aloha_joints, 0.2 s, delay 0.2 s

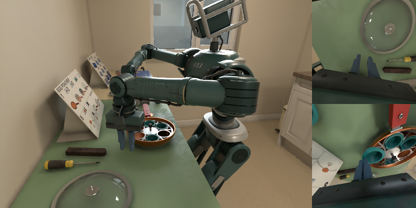R joints 103 40 -108 109 -75 50 -19, 443 -50 109, 7 48 -88, -99 14 0, 2. L joints 119 63 -117 104 -78 86 -73, 442 329 147, 0 0 -100, 93 -36 0, 21. Torso joints 379. Base. Camera 420 859 514, -13 -91 -38, -99 14 0
[2.073, 1.096, -2.043, 1.817, -1.361, 1.500, -1.276, 0.19, 1.798, 0.691, -1.893, 1.903, -1.300, 0.865, -0.337, 0.02, 0.379, 0.000, 0.000, 0.000]

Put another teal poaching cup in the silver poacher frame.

[2.072, 1.096, -2.044, 1.817, -1.362, 1.498, -1.276, 0.19, 1.737, 0.511, -1.893, 1.844, -1.312, 0.815, -0.365, 0.00, 0.380, 0.000, 0.000, 0.000]
